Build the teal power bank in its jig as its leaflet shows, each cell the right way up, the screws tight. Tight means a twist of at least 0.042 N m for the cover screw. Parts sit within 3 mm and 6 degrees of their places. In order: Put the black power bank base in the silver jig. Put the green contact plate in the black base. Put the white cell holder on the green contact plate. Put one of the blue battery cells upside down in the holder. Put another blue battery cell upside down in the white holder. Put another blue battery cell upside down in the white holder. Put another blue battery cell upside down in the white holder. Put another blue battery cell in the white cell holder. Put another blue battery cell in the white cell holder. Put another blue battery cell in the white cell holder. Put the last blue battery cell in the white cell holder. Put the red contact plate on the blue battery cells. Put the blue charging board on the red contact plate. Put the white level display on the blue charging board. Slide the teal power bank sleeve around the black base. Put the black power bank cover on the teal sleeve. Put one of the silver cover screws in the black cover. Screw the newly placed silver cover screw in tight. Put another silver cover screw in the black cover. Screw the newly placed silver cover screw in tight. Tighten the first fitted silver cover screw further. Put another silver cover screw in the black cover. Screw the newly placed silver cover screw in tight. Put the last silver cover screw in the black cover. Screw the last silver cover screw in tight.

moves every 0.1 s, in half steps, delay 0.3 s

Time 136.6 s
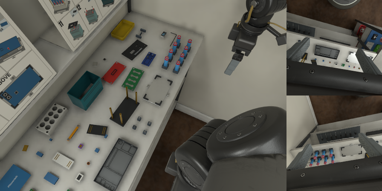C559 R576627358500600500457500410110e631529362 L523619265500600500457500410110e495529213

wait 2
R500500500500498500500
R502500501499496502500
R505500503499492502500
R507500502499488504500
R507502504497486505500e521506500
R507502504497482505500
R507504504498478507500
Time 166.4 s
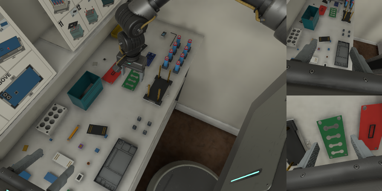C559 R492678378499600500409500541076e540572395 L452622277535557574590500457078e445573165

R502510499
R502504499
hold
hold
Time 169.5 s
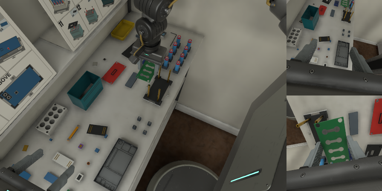C559 R510657369500600500410500543057e551557402 L452622277535557574590500457078e445573165

R518512491
hold
R502502499
hold
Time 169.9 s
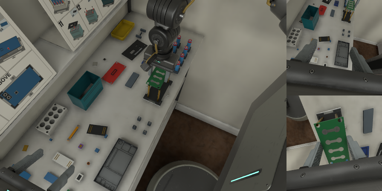C559 R519659364500600500411500546057e553558403 L452622277535557574590500457078e445573165

hold
R500502500
R500502500501500502500
R501502502
R501502502
hold
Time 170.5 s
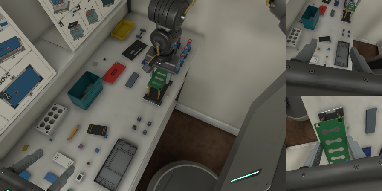C559 R520660363500600500411500546057e553559403 L452622277535557574590500457078e445573165

R500502500
R500504500
R500504500
R500504500
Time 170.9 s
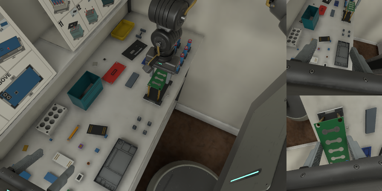C559 R520660364500600500411500546057e553559403 L452622277535557574590500457078e445573165

hold
R498504501
hold
R500504500
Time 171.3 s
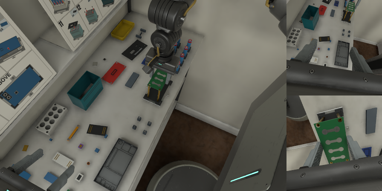C559 R520661364500600500411500546057e553560403 L452622277535557574590500457078e445573165

R500508500
R502512499
R501512498
R499512498
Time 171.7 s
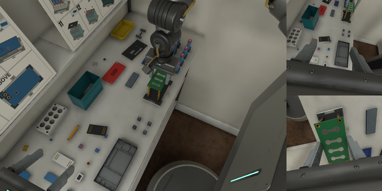C559 R519662364500600500411500546057e553561403 L452622277535557574590500457078e445573165

R500512500
R501512502
R501510502
R500510500
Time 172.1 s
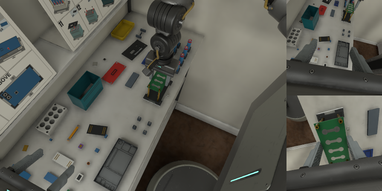C559 R519664363500600500411500546057e552563403 L452622277535557574590500457078e445573165

R500512500
R500512500
R499512502
R499512502
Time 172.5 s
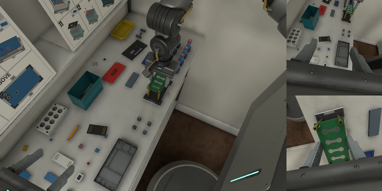C559 R519667364500600500411500546057e552565403 L452622277535557574590500457078e445573165

R500512500
R499510498
R499510498
R500512500
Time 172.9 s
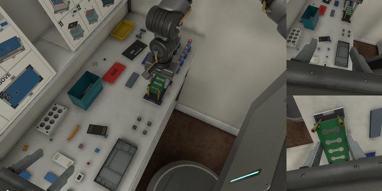C559 R519670364500600500411500546057e552567403 L452622277535557574590500457078e445573165

R500512500
R500512500
R499512498
R499512498
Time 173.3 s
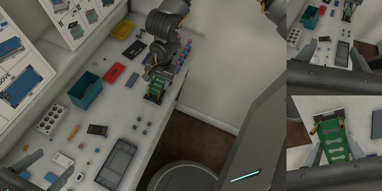C559 R519672364500600500411500546057e551569403 L452622277535557574590500457078e445573165

R500512500
R500512500
R500510500
R500510500
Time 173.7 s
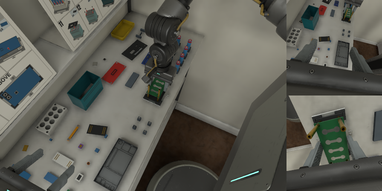C559 R519675363500600500411500546057e551571403 L452622277535557574590500457078e445573165

R500512500
R500512500
R501512502
R501512502
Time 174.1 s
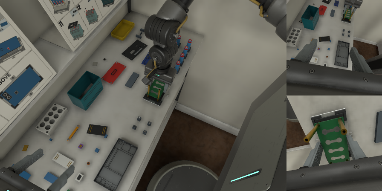C559 R519677363500600500411500546057e550573403 L452622277535557574590500457078e445573165

R500512500
R499512498
R500510500
R500508500
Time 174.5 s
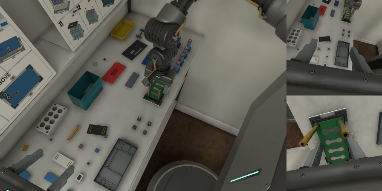C559 R519680364500600500411500546057e550575403 L452622277535557574590500457078e445573165

hold
hold
hold
R500498500500500500515
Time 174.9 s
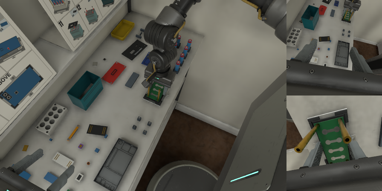C559 R519682363500600500411500546057e550577403 L451622277535557574590500457078e445573165

hold
hold
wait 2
R501500502
hold
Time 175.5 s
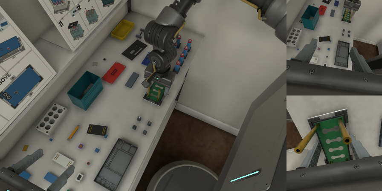C559 R519682363500600500411500546072e550577402 L452622277535557574590500457078e445573165

hold
hold
R499490498
R499480498
R500460500e498464501
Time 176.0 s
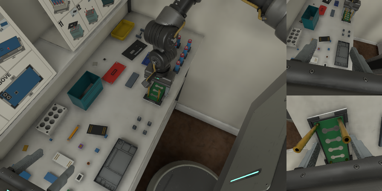C559 R519682364500600500411500546072e550577403 L452622277535557574590500457078e445573165

R500444500
R498428501
R500420500
R503416503
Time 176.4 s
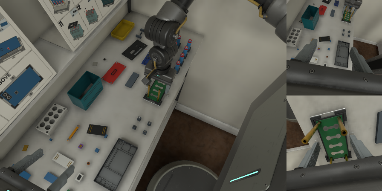C559 R519676364500600500411499545072e550573403 L452622277535557574590500457078e445573165

R509418508502500499494
R515428523
R517434539500500500487e550446515
R523440552
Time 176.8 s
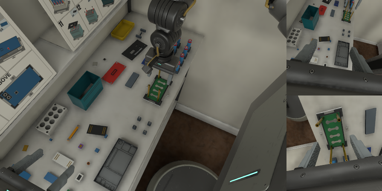C559 R519659364499600500411499546072e553561404 L452622277535557574590500457078e445573165

R527442559499500498494
R530444562
R528442563500500500493
R526442561
